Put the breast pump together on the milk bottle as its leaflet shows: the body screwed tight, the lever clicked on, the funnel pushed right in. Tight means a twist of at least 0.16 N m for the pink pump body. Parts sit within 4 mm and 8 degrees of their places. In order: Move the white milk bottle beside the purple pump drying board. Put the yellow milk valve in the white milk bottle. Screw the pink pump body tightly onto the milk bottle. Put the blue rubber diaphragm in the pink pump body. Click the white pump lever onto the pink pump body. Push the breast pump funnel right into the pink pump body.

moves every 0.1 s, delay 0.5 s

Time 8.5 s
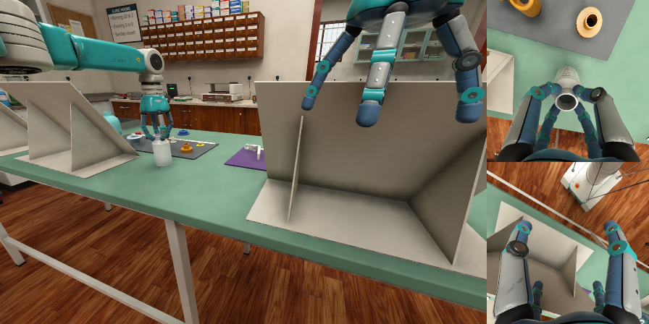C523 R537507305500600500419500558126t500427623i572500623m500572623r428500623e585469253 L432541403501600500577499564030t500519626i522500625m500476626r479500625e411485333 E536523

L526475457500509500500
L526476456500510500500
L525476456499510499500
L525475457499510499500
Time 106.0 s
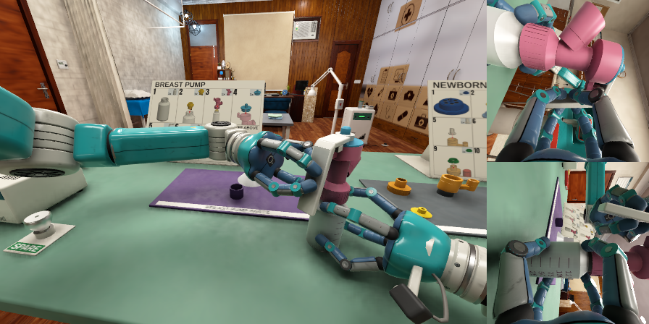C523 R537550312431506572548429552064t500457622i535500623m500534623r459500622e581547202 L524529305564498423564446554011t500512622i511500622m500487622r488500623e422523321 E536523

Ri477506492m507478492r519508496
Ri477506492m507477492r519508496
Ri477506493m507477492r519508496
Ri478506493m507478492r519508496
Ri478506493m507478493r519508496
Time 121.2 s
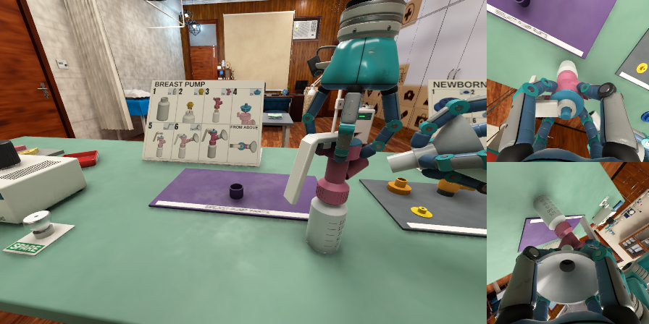C523 R555521302426550545457413526023t500481621i518500621m500517621r482500621e612517212 L535522314501600500553499584042t500527623i529500623m500471623r474500622e466461334 E536523

Ri481503490r520503490
Ri481503490r520503490 L499498500500501500500
Ri481503490r520503490
Ri481503490r520503490
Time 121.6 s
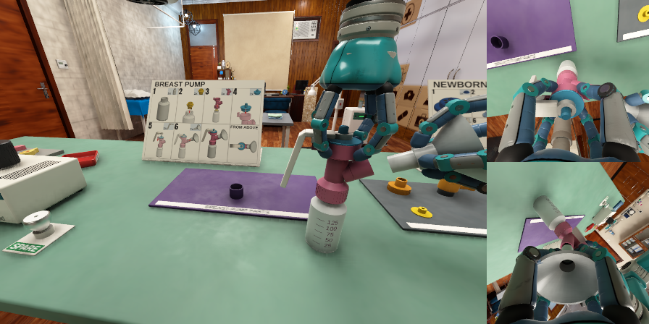C523 R555521302426550545457413526023t500481621i518500621m500517621r482500621e612517212 L535522314500600500593500537042t500527623i529500623m500471623r474500622e466462334 E536523

R498498499i481503490r520503490 Lm501525489
R493500502i481503490r520503490 Lm501525489r521499491
R488501504i481503490r520503490 Li475499489m502525489r521499491
R491500503i481503490r520503490 Li475499489m502525489r521499491
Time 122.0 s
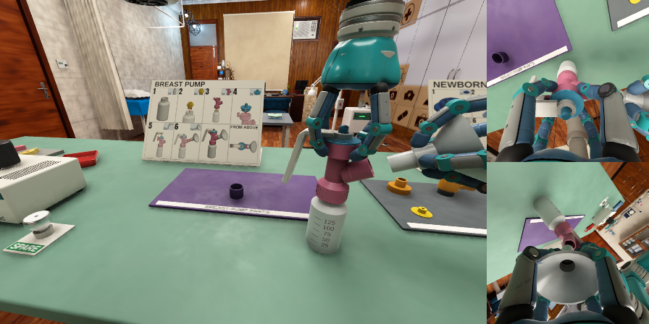C523 R555521302426550545457413526023t500481621i518500621m500517621r483500621e612517212 L536522314501600499597500524042t500527623i529500623m500471623r474500622e466462334 E536523

Ri481503490r520503490 Li475499489m502525489r521499491
R499498499i481503490r520503490 Li475499489m502525489r521499491
Ri481503490r520503490 Li475499489m502525489r521499491
Ri481503490r520503490 Li475499489m502525489r521499491
R498499500i481504490r520504490 Li475499489m502525489r521499491
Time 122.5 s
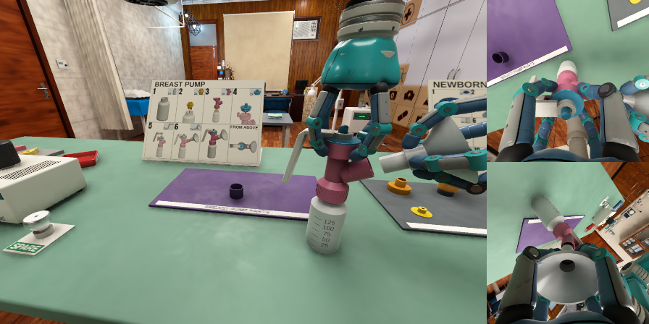C523 R553521303426550544457413526023t500481621i518500621m500517621r483500621e610518214 L536522314501600499597500525042t500527623i529500623m500471623r474500622e466462334 E536523

R496500502i481504490r520504490 Li475499489m502525489r521499491
R495501503i481504490r520504490 Li475499489m502525489r521499491
R495501503i481504490r520504490 Li475499489m502525489r521499491
R496501502i481504490r520504490 Li475499489m502525489r521499491
R496501502i481504490r520504490 Li475499489m503525488r521499491
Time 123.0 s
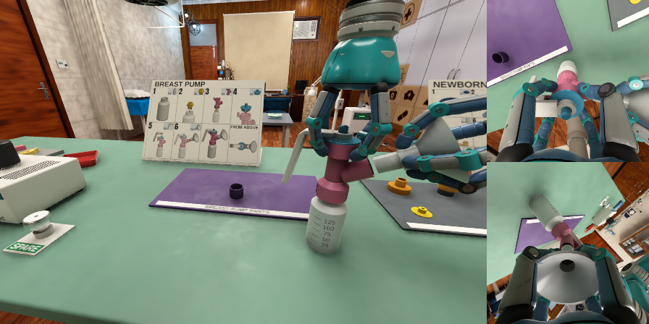C523 R552521304426550545457413526023t500481621i518500621m500517621r483500621e610518214 L536522314501600499597500525042t500527623i529500623m500471623r474500622e466462334 E536523

R495501502i481504490r520504490 Li475499489m503525488r521499491
R495501502i481504490r520504490 Li475499489m503525489r521499491
R496501501500500499500i481504490r520504490 Li475499489m503525489r520499491
R496501501i481504490r520504490 Li475499489m503525489r520499491
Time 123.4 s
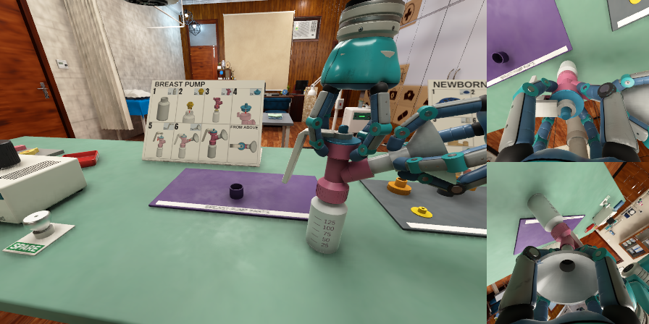C523 R550523305426550544457413526023t500481621i518500621m500517621r483500621e609518215 L536522314501600499597500525042t500527623i529500623m500471623r474500622e466462334 E536523

R495501502i481504490r520504490 Li475499489m503525489r520498491
R495501502i481504490r520504490 Li475498489m503525489r520498491
R495501502i481504490r520504490 Li475498489m503525489r520498491
R495500502i481504490r520504489 Li475498489m503525489r520498492
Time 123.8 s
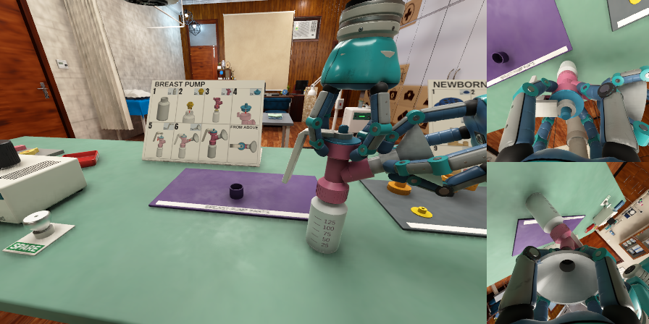C523 R548524306426550544457413526023t500481621i518500621m500517621r483500621e608519217 L536522314501600499597500525042t500527623i529500623m500471623r474500622e466462334 E536523

R496500501i481504490r520504489 Li476498490m503525489r520498492
Ri481504490r520504490 Li476498490m504525489r520498492
Ri481504490r520504490 Li476498490m504525489r520498492
Ri481504490r520504490 Li476498490m504525489r520498492
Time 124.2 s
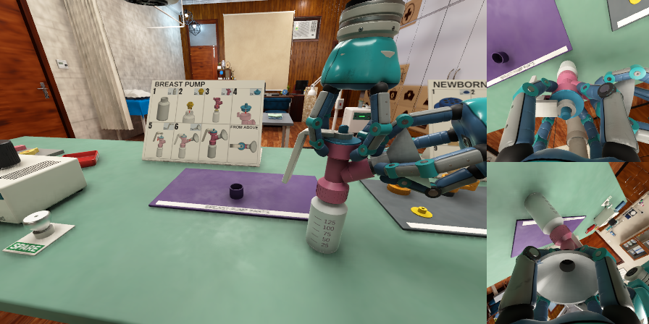C523 R547525307426551544456414526023t500481621i518500621m500517621r483500621e607519218 L536522314501600499597500525042t500527623i529500623m500471623r474500622e466462334 E536523

Rt500506498i485502493m500486494r515502493 Li476498490m504525489r520498492
Rt500502499i495501498m500495498r505501498 Li475498490m504525489r520498492
R497499500499500500500t500499500i501500500m500501500r499500500 Li475498490m504525489r520498492
Rt500498500i502500500m500502500r498500500 Li475498490m504525489r519498492
R497500499t500497500i503500500m500503500r497500500 Li475498489m504525489r519498492
Rt500496500i504500500m500504500r496500500 Li475498489m504525489r519498492
Rt500486501i515500501m500516501r484500501 Li475498489m504525489r519498492
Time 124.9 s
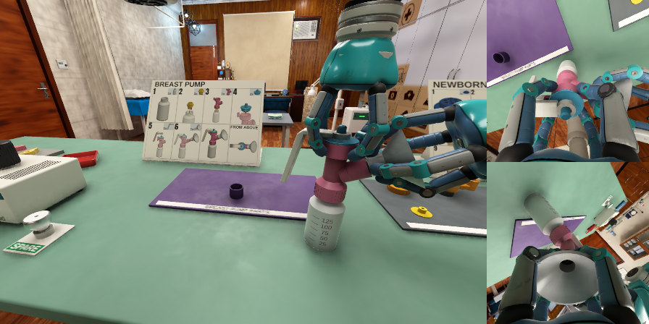C523 R546526308426550545457414526023t500481621i518500621m500517621r483500621e606519218 L535522314500600500597500525042t500526623i529500623m500471623r474500623e466462334 E536523

Rt500478502i527500501m500524502r472500501 Li475498489m504525489r519498492
R501497499t500472502i529500502m500530502r469500501 Li475498489m504525489r519498492
R505493496t500477501i525500501m500533500r475500500 Li475498489m504525489r519498492
R509489493m500534499r486500500 Li475498489m504525489r519498492
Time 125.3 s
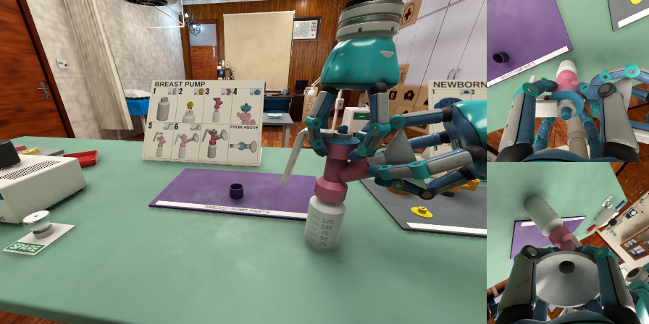C523 R545526308426551544457414526028t500478621i521500621m500519621r479500621e606519218 L535522314500600499597500525042t500526623i529500623m500471623r474500623e466462334 E536523

R514488491m500522498 Li475498489m504525489r519498492
R518487489m500504500 Li475498489m504525489r519498492
R519485488t500499500m500496501 Li475498489m504525489r519498493
R517486487m500494501 Lt501485494i475498489m504525489r519498493
